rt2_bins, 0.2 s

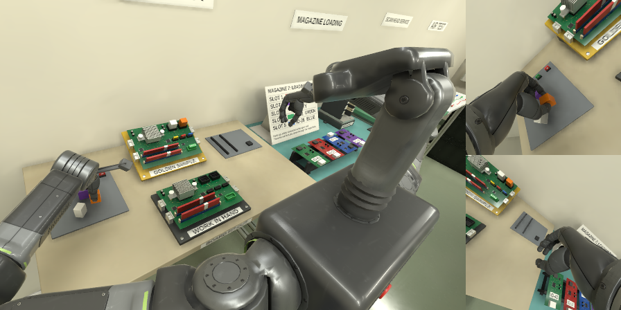R 412 -329 251, 0 0 -100, 100 0 0, 15, tips 15 32 125, 24 61 126, 6 62 125, -10 41 66, -22 39 59. L 541 299 62, 5 -1 -100, -99 14 -5, 6, tips 15 -33 124, 16 -64 125, 7 -44 64, -9 -41 57, -21 -40 52. Camera -52 347 638, 58 -56 -59, -59 -79 16

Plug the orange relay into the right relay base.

0 128 128 128 128 128 128 216 128 128 128 128 128 128 128 128 128 128 128 128 128 128 128 125 115 155 128 128 130 255 128 128 128 128 128 128 128 127 127 127 127 127 128 128 128
